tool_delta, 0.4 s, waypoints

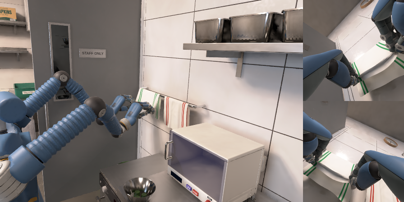R -9 443 1538, 73 17 67, 13 -99 12, 0, tips 25 65 197, 37 80 200, 7 82 199, -22 81 194. L -128 443 1723, 72 17 68, -13 98 -12, 0, tips 26 -62 199, 37 -83 201, 8 -80 200, -22 -82 194. Camera 859, 1 23 97, 100 -4 0

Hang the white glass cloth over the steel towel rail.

R496490518500501500565t502464502i501541501m500540501r500537500 L503510518500501500568t501535499i499461499m499457501r500464501
